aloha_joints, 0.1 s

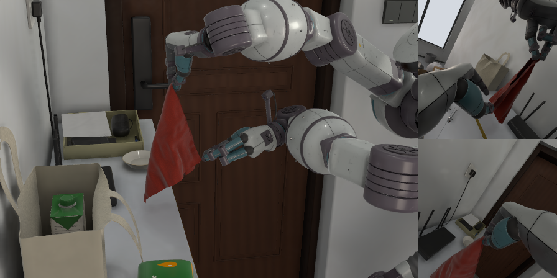R joints 161 -22 -131 30 90 -115 95, 869 92 1291, 13 -40 -91, 28 -86 42, 0, tips 21 49 154, 25 66 156, 9 56 78. L joints 136 37 -99 125 20 -113 169, 786 108 1104, 92 -13 -37, -22 -95 -21, 12, tips 21 -35 154, 23 -81 155, 9 -54 93. Torso joints 313. Camera 1044 1404 1679, -18 -91 -37, -98 19 1
[2.373, 0.641, -1.728, 2.178, 0.351, -1.977, 2.943, 0.10, 0.021, -0.035, 0.154, 0.023, -0.081, 0.155, 0.009, -0.054, 0.093, 2.807, -0.385, -2.291, 0.519, 1.567, -2.009, 1.655, 0.00, 0.021, 0.049, 0.154, 0.025, 0.066, 0.156, 0.009, 0.056, 0.078, 0.313]

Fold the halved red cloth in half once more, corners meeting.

[2.364, 0.629, -1.727, 2.156, 0.343, -1.968, 2.941, 0.11, 0.021, -0.035, 0.154, 0.023, -0.081, 0.155, 0.009, -0.054, 0.093, 2.807, -0.384, -2.291, 0.519, 1.567, -2.009, 1.655, 0.00, 0.023, 0.070, 0.146, 0.028, 0.046, 0.148, 0.009, 0.055, 0.079, 0.313]
